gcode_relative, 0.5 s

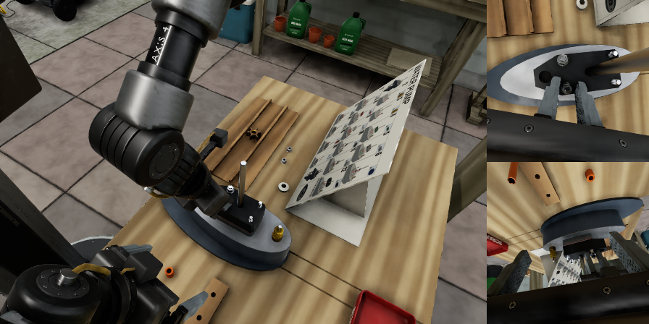R 466 -7 992, 17 56 -81, -96 29 0, 110. L 473 172 946, 22 38 -90, 87 -49 0, 22. Base. Camera 602 -128 1468, -18 61 -77, 94 34 5

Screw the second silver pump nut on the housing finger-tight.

T2 G91 G1 X0.4 Y1.0 Z0.6 A-0.1 B-0.1 C17.0 S22.1
